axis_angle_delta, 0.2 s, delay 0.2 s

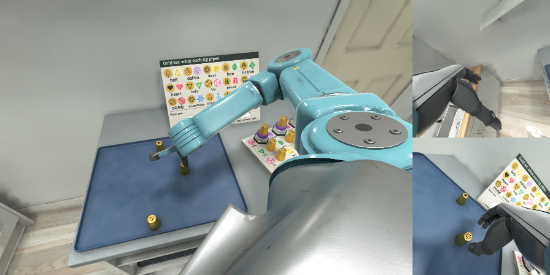R 403 -326 907, -1 0 -100, 74 -67 0, 50, tips 15 14 124, 22 79 125, 4 79 125. L 520 226 1427, 0 0 -100, -100 0 0, 96, tips 15 12 123, 21 -106 124, 4 -106 125. Base. Head -52 46. Camera 105 -63 1402, 43 -55 -72, -79 -62 0

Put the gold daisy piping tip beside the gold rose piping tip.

right position: 0.4 0.7 -3.6; rotation: 0.28 -0.35 0.89 1.1; gripper: 5.0; thumb: 0.0 -0.1 0.0; index: 0.0 0.0 0.0; middle: 0.0 0.0 0.0
left position: 0.0 0.0 0.0
